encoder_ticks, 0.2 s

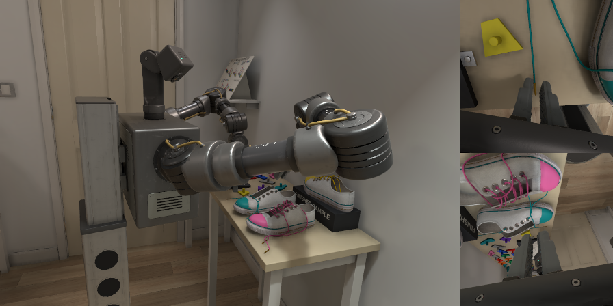R joints 120 57 -96 130 -54 31 89, 405 -186 214, -1 59 -81, -100 -2 0, 12. L joints 109 19 -108 125 -71 9 169, 418 129 50, 0 0 -100, -44 -90 0, 12. Torso joints 608. Base. Camera -154 -898 507, 45 86 -25, 89 -46 4
3409,2694,957,3524,1429,2405,3066,12,3293,2262,824,3467,1244,2150,3968,12,608,0,0,2048

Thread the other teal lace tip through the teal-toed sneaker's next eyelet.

3409,2694,957,3524,1429,2405,3066,12,3285,2264,820,3470,1246,2140,3967,12,608,0,0,2048
